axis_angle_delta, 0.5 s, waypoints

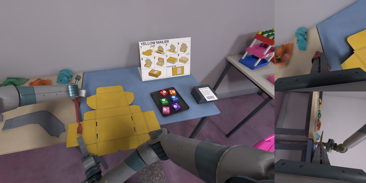R 490 219 819, 93 37 3, 0 -9 100, 3. L 844 262 827, 68 16 -72, -12 -94 -32, 3. Base. Camera 134 -15 1513, 67 -15 -73, -21 -98 0

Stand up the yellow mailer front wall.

right position: -0.8 0.0 -0.3; rotation: -0.29 0.94 0.16 0.8; gripper: 0.0
left position: 2.0 0.3 0.3; rotation: 0.50 -0.55 -0.67 1.1; gripper: 0.0
base: 0.0 0.1 0.0
